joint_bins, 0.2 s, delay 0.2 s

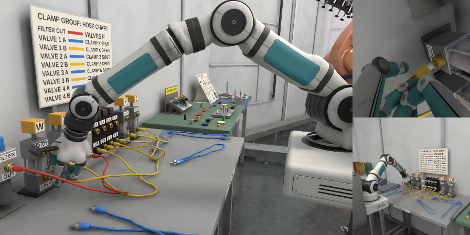R joints -27 50 74 -17 35 108, 748 298 52, 41 1 -91, 32 -94 13, 41, tips 0 -20 147, -20 6 93, 15 21 146, -23 32 158, 12 4 125. Torso joints 670. Base. Camera 159 806 393, 40 -89 -22, -91 -41 1

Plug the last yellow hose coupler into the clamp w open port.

129 123 138 125 115 123 69 128 128 128 128 128 128 128 128 128 128 128 128 128 128 128 128 128 128 128
